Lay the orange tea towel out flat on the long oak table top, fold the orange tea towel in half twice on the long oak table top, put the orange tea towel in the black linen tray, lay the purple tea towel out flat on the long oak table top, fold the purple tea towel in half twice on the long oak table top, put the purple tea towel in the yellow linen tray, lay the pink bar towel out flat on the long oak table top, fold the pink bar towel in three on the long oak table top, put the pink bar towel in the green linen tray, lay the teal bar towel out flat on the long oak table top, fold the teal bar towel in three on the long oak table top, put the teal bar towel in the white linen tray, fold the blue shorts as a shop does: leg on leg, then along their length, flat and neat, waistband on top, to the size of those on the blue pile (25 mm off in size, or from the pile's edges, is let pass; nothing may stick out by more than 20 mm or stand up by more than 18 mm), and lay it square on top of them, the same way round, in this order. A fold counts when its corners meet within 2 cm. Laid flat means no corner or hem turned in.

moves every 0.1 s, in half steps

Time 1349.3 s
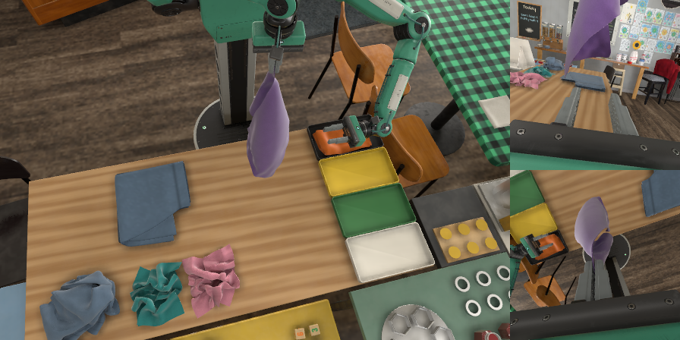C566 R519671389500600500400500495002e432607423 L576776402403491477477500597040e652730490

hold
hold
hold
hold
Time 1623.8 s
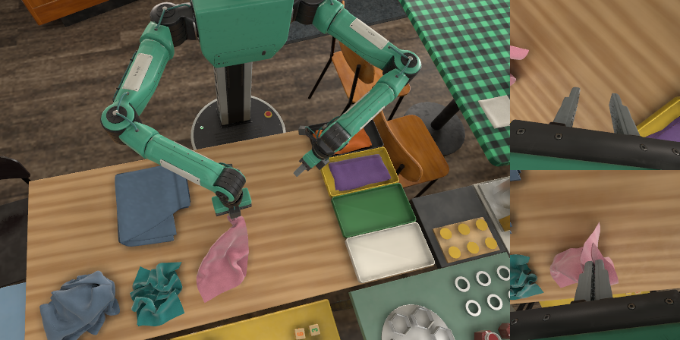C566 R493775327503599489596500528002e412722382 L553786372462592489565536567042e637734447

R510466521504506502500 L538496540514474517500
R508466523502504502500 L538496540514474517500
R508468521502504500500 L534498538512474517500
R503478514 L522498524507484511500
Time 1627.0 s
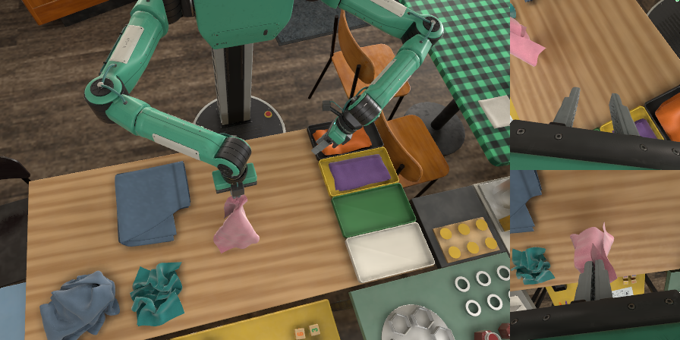C566 R495740332502600492597500524002e413691382 L562758381451586489543536583042e646709461

R498468502e506470499 L500470502e496470496
R500482502e506478499 L500480500e496478496
R500492502
hold
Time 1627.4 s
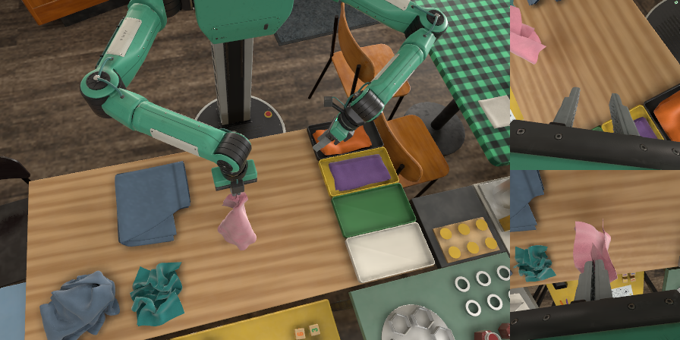C566 R495736332502600492597500524002e413686382 L562754381451586489543536583042e646704461

hold
hold
hold
L498498504
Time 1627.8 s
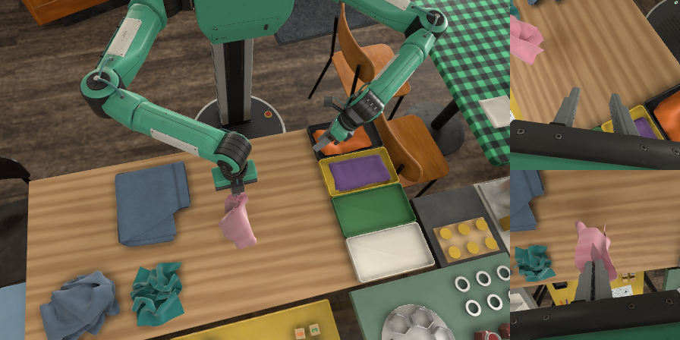C566 R495736332502600492597500524002e412686382 L562754381451586489543535583042e646704462

hold
hold
hold
hold
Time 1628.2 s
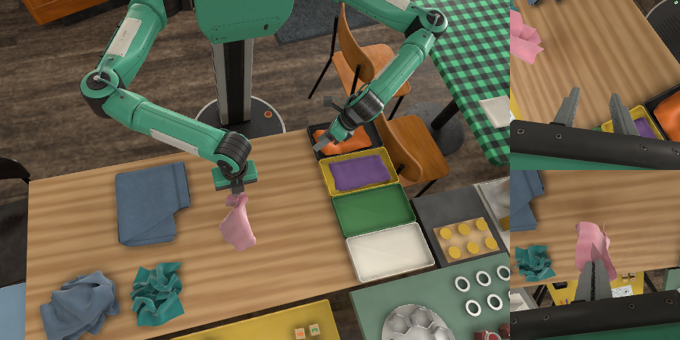C566 R495736332502600492597500524002e412686382 L562754381451586489543536583042e646704462

hold
hold
hold
hold
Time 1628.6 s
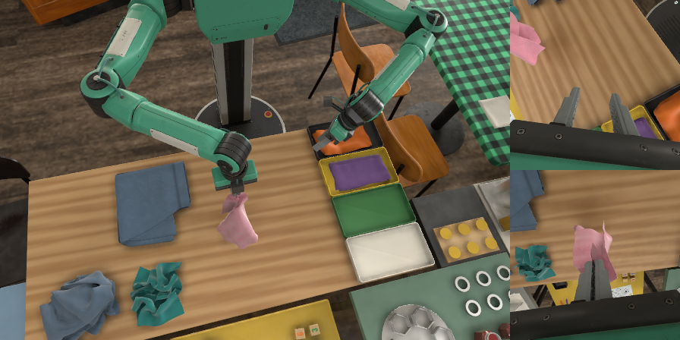C566 R495736332502600492597500524002e412686382 L562754381451586489543535583042e646704462

hold
hold
hold
hold
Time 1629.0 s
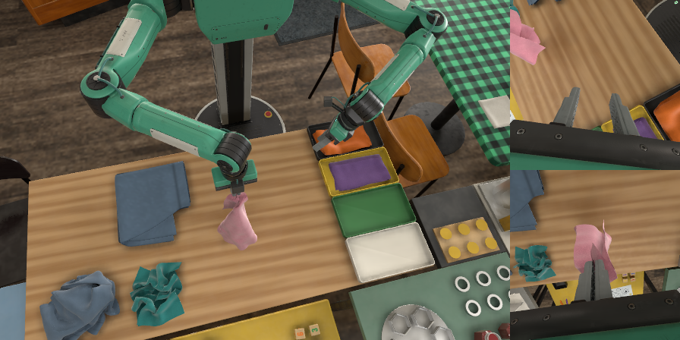C566 R495736332502600492597500524002e412686382 L562754381451586489543535583042e646704462

hold
hold
R506480521500506500500 L503504508505496511500
R514460538500510500500 L507512515508492521500
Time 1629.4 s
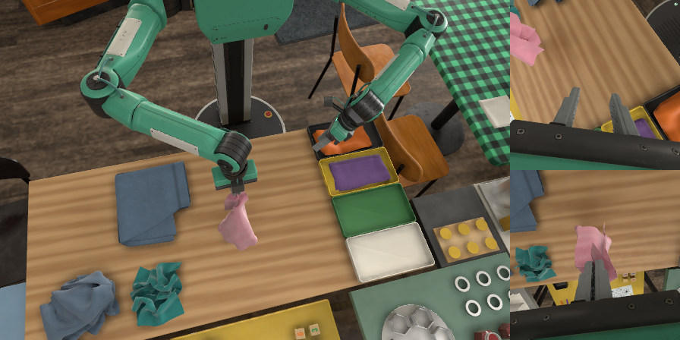C566 R496735333502600492597500522002e412685382 L562754382448585489541535584042e646705463

R520452546502512500500 L508516521509490527500
R519454550502512500500 L508514521509492527500
R517454548502512500500 L506512519509492527500
R514454546502512500500 L506514519509492527500
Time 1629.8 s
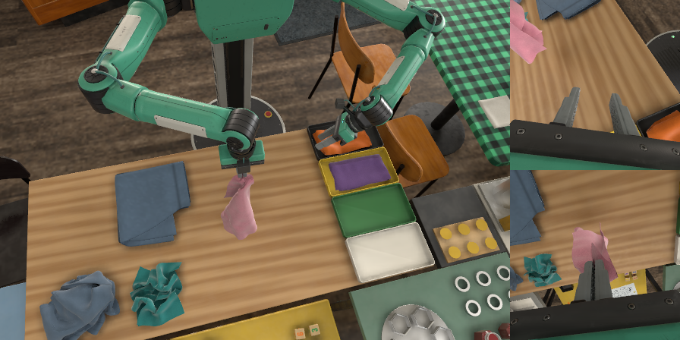C566 R500725343501600492599500514002e413681382 L564758386433574491529536589042e649710470

R514454546504512500500 L506514519511490527500
R516452544502512498500 L506514517511490527500
R518452544502512500500 L506512517509492527500
R518456546502512500500 L508512519509492527500
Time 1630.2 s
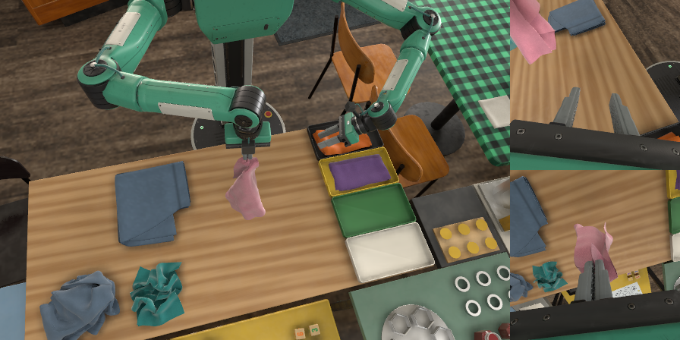C566 R504715352501600494600500505002e415676383 L566761389420560492515533593042e650716477

R518456546502512500500 L510512519509492527500
R516456546502512498500 L510514519509492527500
R515454548502512500500 L510514519509492527500
R517456548502512500500e518458504 L508514519509492527500
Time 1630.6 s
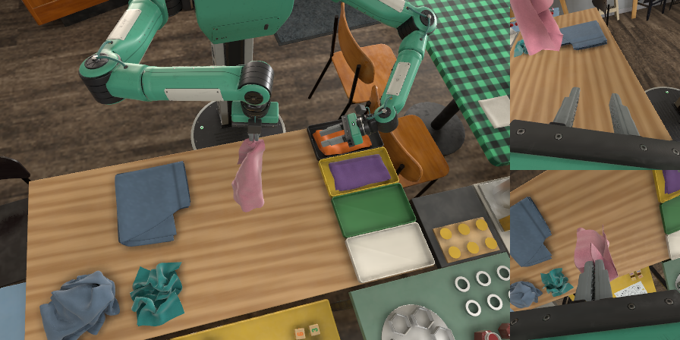C566 R508706362500600495600500496002e418671383 L568764393410543490503528596042e650721483

R518454546502512500500e515444510 L508514517511490527500
R516454546502512498500e515454510 L508512519511490527500
R513456548504510498500e517470508 L508512517509492527500
R513454548504512500500e520468506 L509510515509492527500
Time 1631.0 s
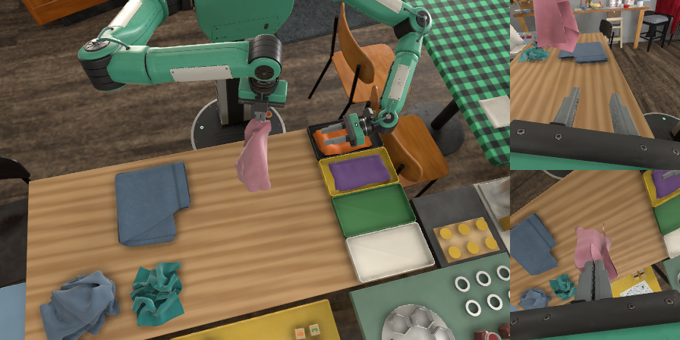C566 R512696372500600497599500487002e421661385 L571768396404525487492520598042e650726489

R516454546502512500500e519452514 L509512515509492527500
R518454544502512500500e518446518 L510512517509492527500
R518454546502512500500e523458514 L512514519509492527500
R518452544502512498500e523468510 L512510517510492525500
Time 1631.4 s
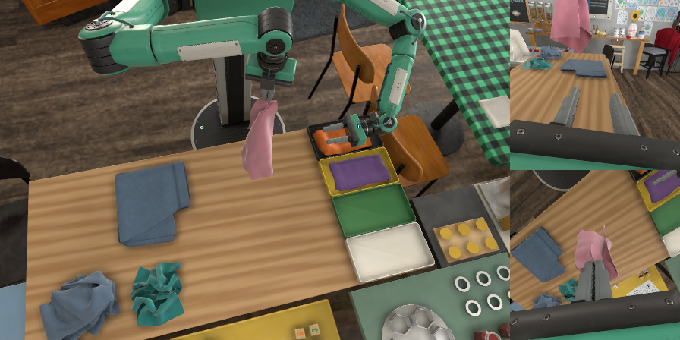C566 R516687381499600498598500478002e426650388 L574771399402506482483510598042e648731493

R516454544502512498500 L511512515512492525500
R512458541502510500500 L509512515510492525500
R505472527500506500500 L505508511506494517500
hold
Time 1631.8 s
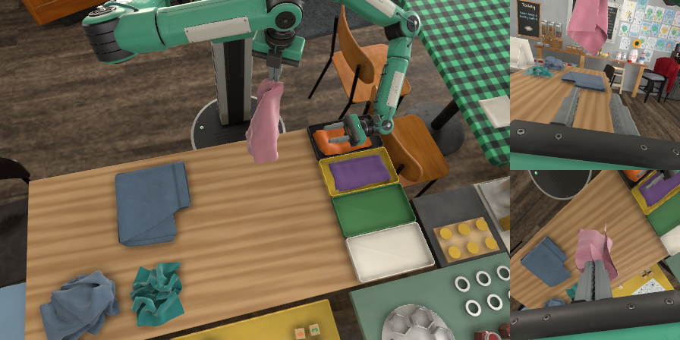C566 R520679389500600499596500471002e429645390 L576773402403492477477500597042e647736497

hold
hold
L498498502
hold
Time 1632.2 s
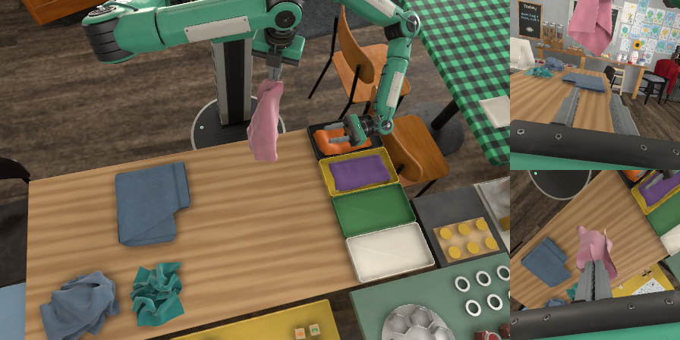C566 R520679389500600499596500471002e429645390 L576773402403491476476500597042e647736497

R496498502
hold
hold
hold
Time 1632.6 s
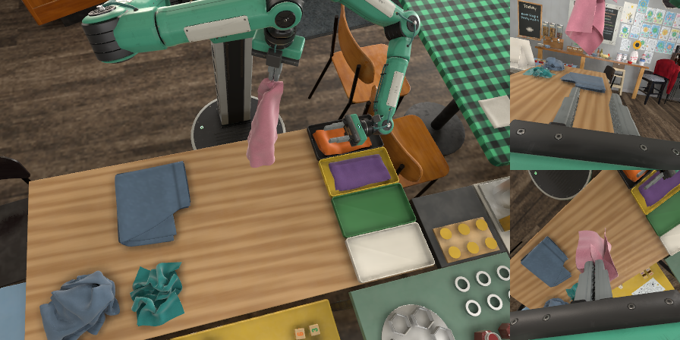C566 R520678389500600499596500471002e429645390 L576773402403491476476500597042e647736497

hold
hold
hold
hold
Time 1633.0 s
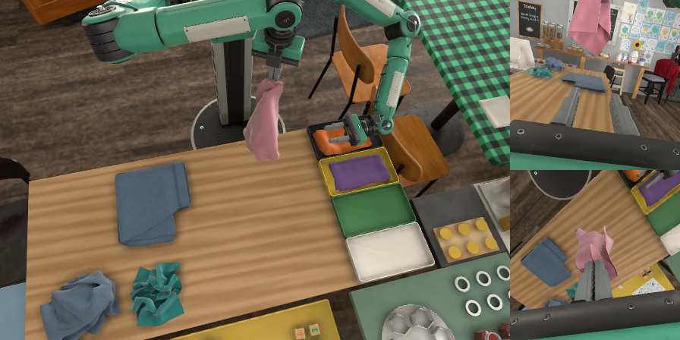C566 R520679389500600499596500471002e429645390 L576773402403491476476500597042e647736497

hold
hold
hold
hold
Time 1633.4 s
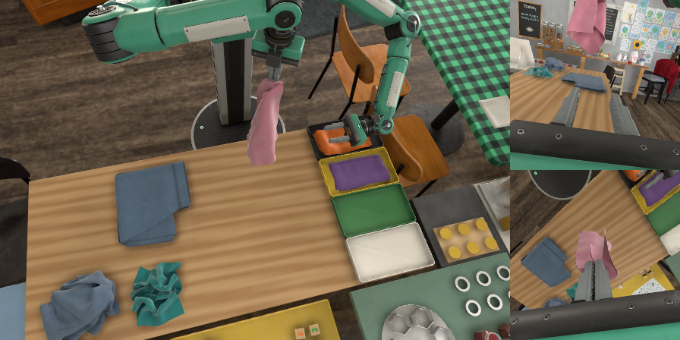C566 R520679389500600499596500471002e429645390 L576773402403491476476500597042e647736497

hold
hold
hold
hold
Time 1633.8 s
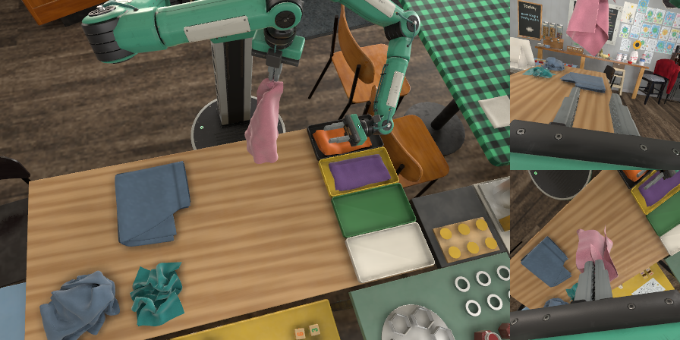C566 R520679389500600499596500471002e429645390 L576773402403491476476500597042e647736497

hold
hold
hold
hold
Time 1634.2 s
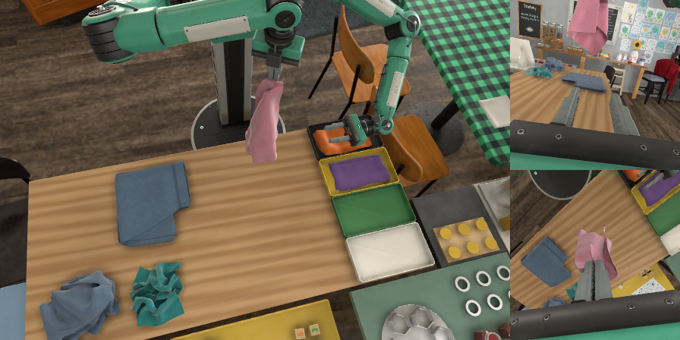C566 R520679389500600499596500471002e429645390 L576773402403491476476500597042e647736497

hold
hold
hold
hold
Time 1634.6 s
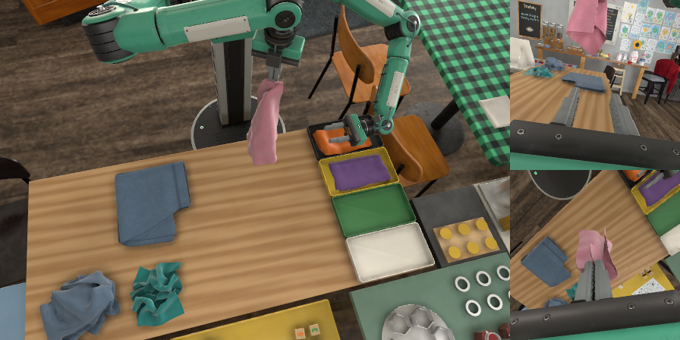C566 R520679389500600499596500471002e429645390 L576773402403491476476500597042e647736497

hold
hold
hold
hold
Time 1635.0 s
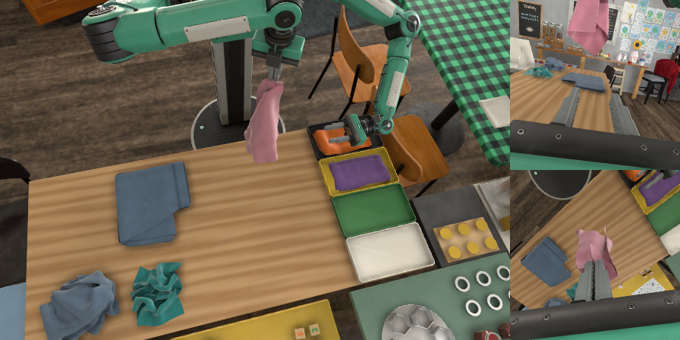C566 R520679389500600499596500471002e429645390 L576773402403491476476500597042e647736497

hold
hold
hold
hold
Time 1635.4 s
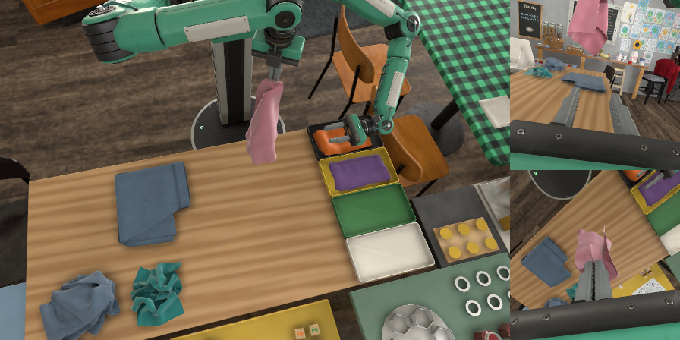C566 R520679389500600499596500471002e429645390 L576773402403491476476500597042e647736497

hold
hold
hold
hold
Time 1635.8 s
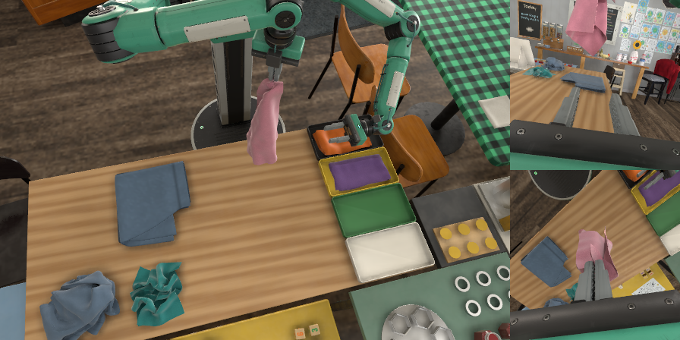C566 R520679389500600499596500471002e429645390 L576773402403491476476500597042e647736497

hold
hold
hold
hold
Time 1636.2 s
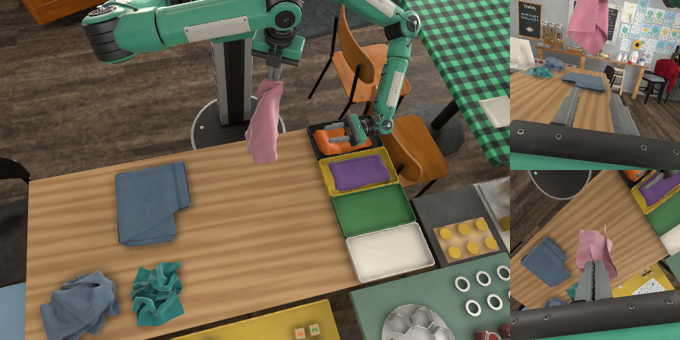C566 R520679389500600499596500471002e429645390 L576773402403491476476500597042e647736497

hold
hold
hold
hold
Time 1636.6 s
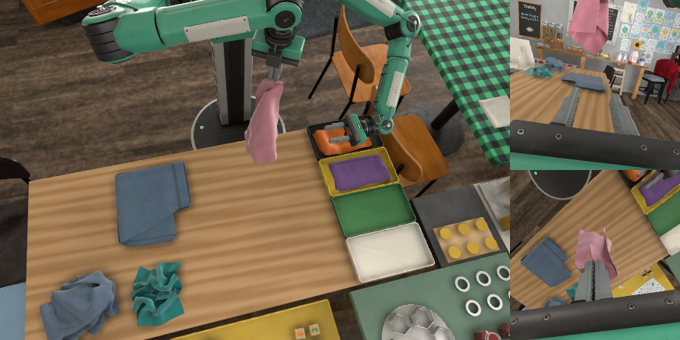C566 R520679389500600499596500471002e429645390 L576773402403491476476500597042e647736497

hold
hold
hold
hold
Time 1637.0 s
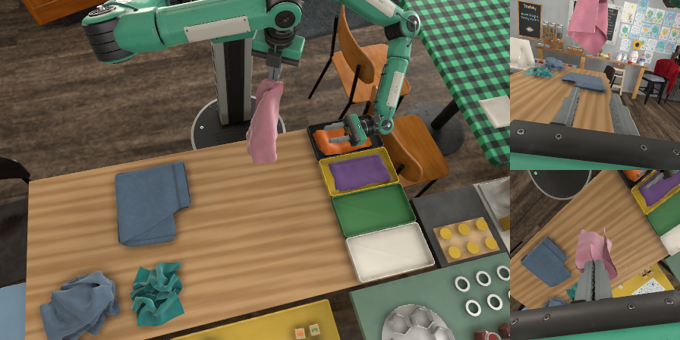C566 R520679389500600499596500471002e429645390 L576773402403491476476500597042e647736497

hold
hold
hold
hold
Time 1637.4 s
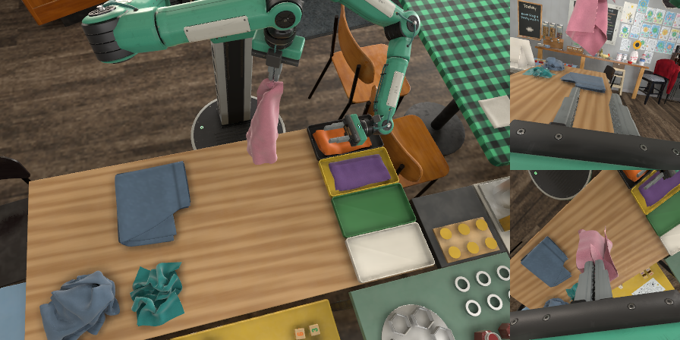C566 R520679389500600499596500471002e429645390 L576773402403491476476500597042e647736497

hold
hold
hold
hold
hold
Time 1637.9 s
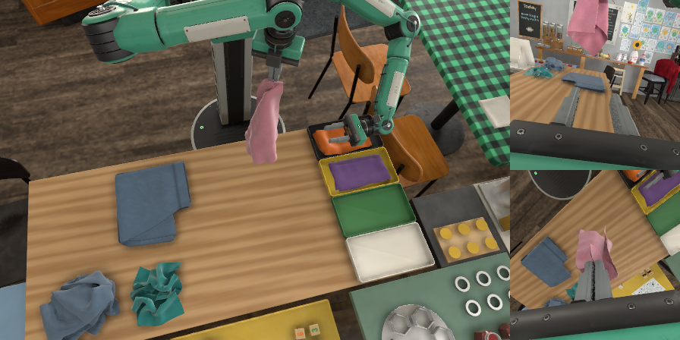C566 R520679389500600499596500471002e429645390 L576773402403491476476500597042e647736497

hold
hold
hold
hold
R496514504
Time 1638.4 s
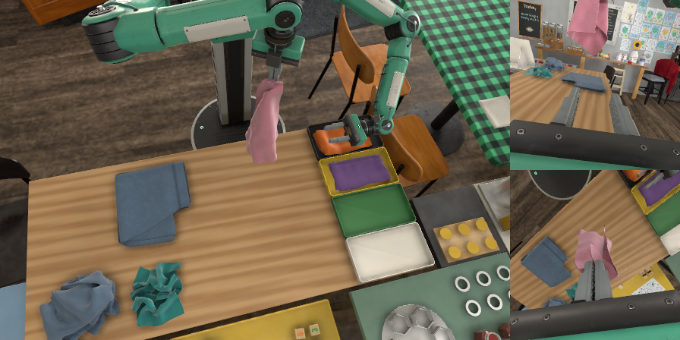C566 R520679389500600499596500471002e429645390 L576773402403491476476500597042e647736497

R494530503
R494538503
R496536504
R498536502
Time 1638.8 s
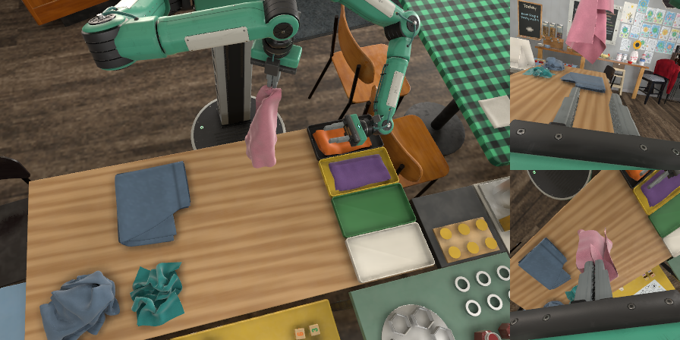C566 R519687389500600499596500471002e428649389 L576773402403491476476500597042e647736497

R498538502
R498538502
R498534502
R498520502e500506498
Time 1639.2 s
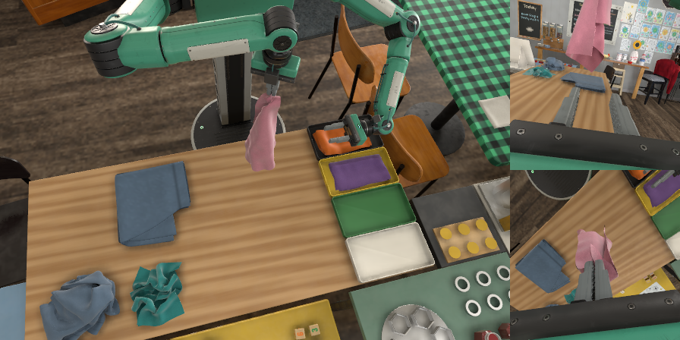C566 R520695389500600499596500471002e427653387 L576773402403491476476500597042e647736497

hold
hold
hold
hold
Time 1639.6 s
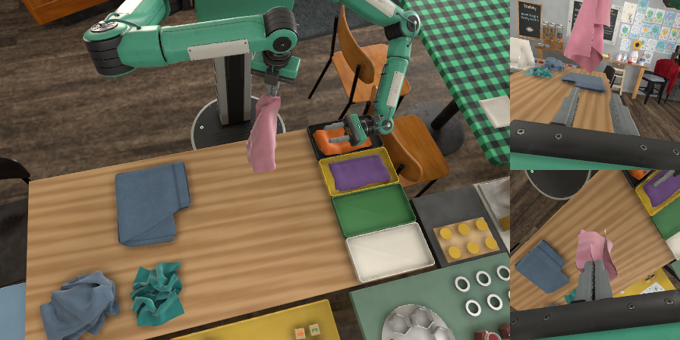C566 R520695389500600499596500471002e427652387 L576773402403491476476500597042e647736497

hold
hold
hold
hold
